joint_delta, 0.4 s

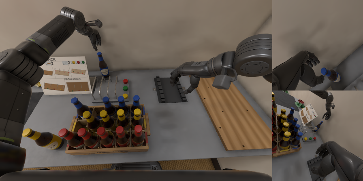R joints 90 72 -75 136 86 -64 23, 349 -179 1100, 2 3 -100, 71 70 4, 43, tips 15 18 125, 21 76 125, 3 76 125, -13 76 121, -27 79 109. L joints 88 27 -75 49 68 -61 17, 713 246 1072, 4 -1 -100, -100 9 -4, 44, tips 15 -18 124, 21 -76 125, 4 -76 125, -13 -77 122, -28 -79 109. Torso joints 349. Base. Head 0 52. Camera 73 -1 1433, 61 0 -79, 0 -100 0

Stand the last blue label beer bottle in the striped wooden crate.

R505500504499507496499499t500501500i500500500m500500500r500500500l500499500 L485487470470508547499501t500500500i500500500m500500500r500500500l500500500 T497 B500500500 E499500
